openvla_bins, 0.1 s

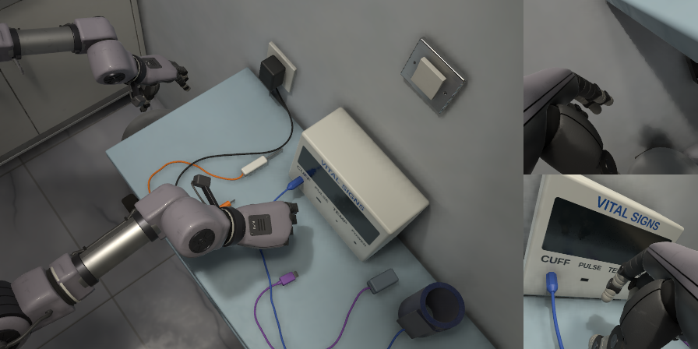R 28 82 1007, 19 16 97, 97 -16 -16, 23, tips 15 19 124, 23 71 125, 5 43 74, -11 39 66, -27 38 59. L -235 -190 1296, -9 41 91, -79 53 -32, 96, tips 15 12 123, 26 -105 124, 5 -106 125, -16 -106 122, -40 -102 103. Camera 1855, 9 -41 -91

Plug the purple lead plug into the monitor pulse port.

129 133 126 132 132 140 59 128 128 128 128 128 128 128 128 128 128 128 128 128 128 128 128 128 128 128 128 128 255 128 128 128 128 128 128 128 128 128 128 128 128 128 128 128
